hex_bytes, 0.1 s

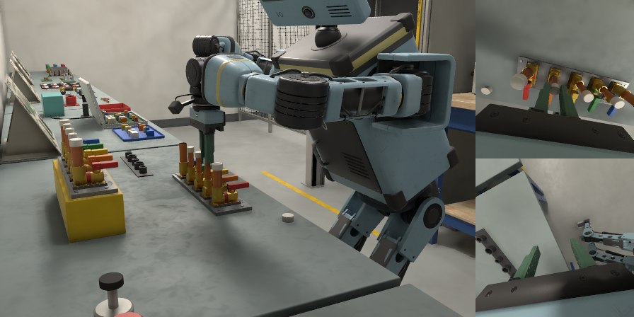R -105 245 1647, 0 100 0, 97 0 25, 60. L -79 294 1157, 0 100 0, -42 0 91, 19. Base. Camera 408, 0 25 97, 100 1 0

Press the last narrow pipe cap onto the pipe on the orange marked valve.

80080080080080080073B800800800800800800ACE800800800
